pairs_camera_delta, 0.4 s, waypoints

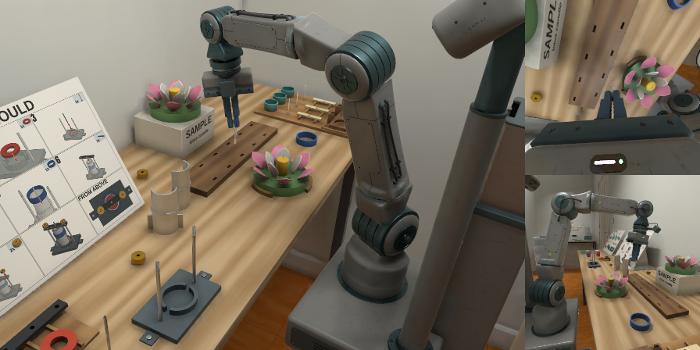R -68 -125 1165, 10 87 48, 100 -10 -3, 4. Camera 649, 6 -85 -52

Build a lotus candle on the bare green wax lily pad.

position x=+35 y=+10 z=-11 rotation rx=+2.0 ry=-26.4 rz=-11.4 grip=+1
